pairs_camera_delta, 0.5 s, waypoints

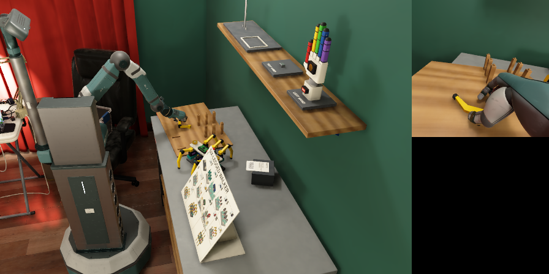R -160 -103 2245, 3 42 91, 100 4 -5, 19, tips 15 23 124, 15 72 125, 7 43 73. Base. Camera 1258, 0 -81 -58

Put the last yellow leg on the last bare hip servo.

position x=+15 y=+3 z=-30 rotation rx=+7.6 ry=+8.2 rz=+2.8 grip=+46 thumb thumb_x=+0 thumb_y=-32 thumb_z=+0 index index_x=+0 index_y=+29 index_z=+0 middle middle_x=+0 middle_y=+0 middle_z=+1 | base forward=+0 left=+0 turn_left=+0.0
